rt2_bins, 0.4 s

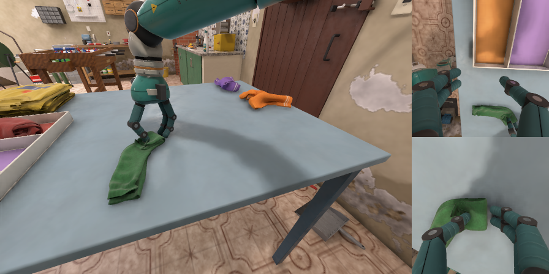R 545 6 20, -8 12 -99, 55 -82 -14, 34, tips 0 -26 145, 12 25 147, -12 25 146. L 397 271 117, -1 0 -100, 100 0 -1, 69, tips 0 44 145, 12 -43 147, -12 -43 147. Base. Head -17 34. Camera 192 -26 235, 79 -24 -57, -30 -95 0

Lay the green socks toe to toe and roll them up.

0 127 129 128 132 131 127 209 128 134 126 128 123 127 128 124 127 128 128 128 128 128 128 114 128 128 128 128 128 128 128 128 128 128 128 128 128 128
